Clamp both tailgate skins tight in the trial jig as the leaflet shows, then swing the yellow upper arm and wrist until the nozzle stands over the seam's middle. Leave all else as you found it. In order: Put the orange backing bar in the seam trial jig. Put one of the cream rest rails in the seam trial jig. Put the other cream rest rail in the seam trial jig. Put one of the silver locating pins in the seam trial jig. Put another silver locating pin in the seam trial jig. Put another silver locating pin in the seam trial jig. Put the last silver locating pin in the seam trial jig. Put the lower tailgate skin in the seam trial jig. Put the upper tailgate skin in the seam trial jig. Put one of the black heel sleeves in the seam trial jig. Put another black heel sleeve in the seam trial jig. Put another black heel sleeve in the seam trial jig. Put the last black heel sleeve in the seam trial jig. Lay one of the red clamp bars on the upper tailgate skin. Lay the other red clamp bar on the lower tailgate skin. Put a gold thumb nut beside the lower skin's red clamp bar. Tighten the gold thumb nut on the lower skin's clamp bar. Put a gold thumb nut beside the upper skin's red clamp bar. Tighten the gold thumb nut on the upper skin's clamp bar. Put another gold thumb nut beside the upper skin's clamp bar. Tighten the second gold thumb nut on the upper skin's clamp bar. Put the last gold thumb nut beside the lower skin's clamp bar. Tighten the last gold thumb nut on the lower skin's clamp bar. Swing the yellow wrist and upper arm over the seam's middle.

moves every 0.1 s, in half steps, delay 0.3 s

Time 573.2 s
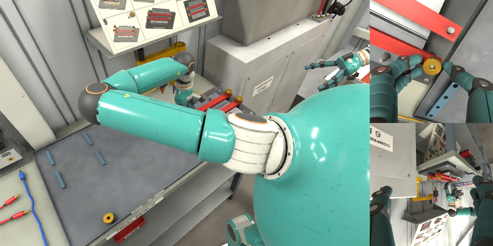C548 R633634430417556502498500400126t500425646i512574647m488574647e714633370 L501654395500600499453499412036t500528645i512475646m488475646e455586338

L500500500500478500500
L500500500500454500500
L500500502500430500500
L502500502500410500500
L502500500500402500500
L500500500500398500500e500494500
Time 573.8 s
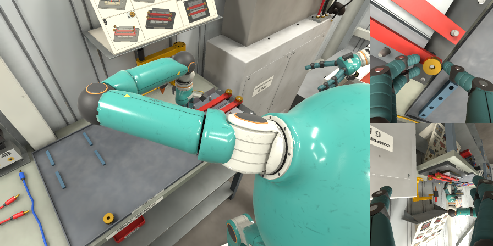C548 R633634430417556502498500400126t500425646i512574647m488574647e714633370 L501654396500600499483500401036t500528645i512474646m488474646e455586338

L500500500500400500500
L500498500500400500500
L500500500500398500500
L500502500500400502500
L500500500500400502500
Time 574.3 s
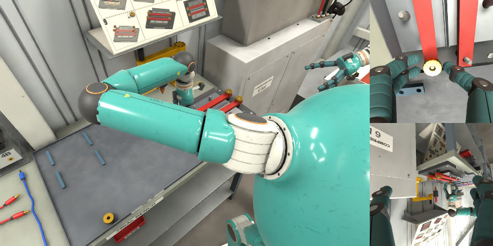C548 R633634430417556502498500400126t500425646i512574647m488574647e714633370 L501654396501600500562499422036t500528645i512474646m488474646e455586338

L500498500500400500500
L500498500500400500500e500494498
L500500500500398500500e502494500
L502500500500398500500e500498502
L502502498500398500500e500502502
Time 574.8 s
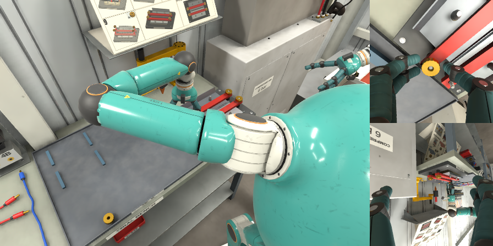C548 R633634430417556502498500400126t500425646i512574647m488574647e714633370 L502654395500600500600500505036t500528645i512474646m488474646e455586338

L500498500500400500500
L498496502500400500500
L500504498498400500500
L500500500500400500500
L500500500500398500500
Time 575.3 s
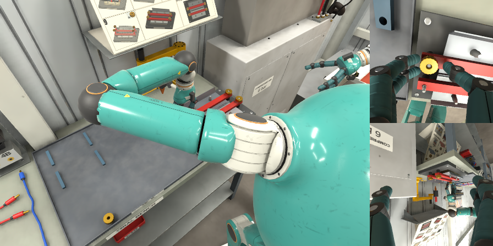C548 R633634430417556502498500400126t500425646i512574647m488574647e714633370 L502654395500600500554500584036t500528645i512474646m488474646e455586338

L500500500500400500500e500496500
L500500500500400500500e500494500
L500500500500398500500e500498500
L500500500500400500500
L500500500500400500500
